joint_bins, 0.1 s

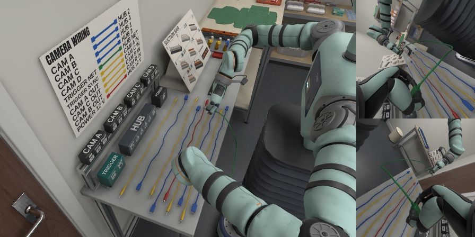R joints 66 38 -64 118 77 -70 16, 385 38 173, 30 0 -95, 0 100 1, 4, tips 16 28 91, 15 52 92, 5 38 53. L joints 31 95 -41 117 136 -51 -68, 386 313 173, 30 -1 -95, 0 100 -1, 4, tips 15 -27 90, 15 -50 91, 5 -38 52. Torso joints 328. Base. Camera 263 717 829, 24 -65 -72, -94 -35 0

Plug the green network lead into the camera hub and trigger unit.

128 127 128 125 129 129 125 1 128 128 128 128 128 128 128 128 128 129 125 127 125 128 125 128 0 128 128 128 128 128 128 128 128 128 128 135 132 128
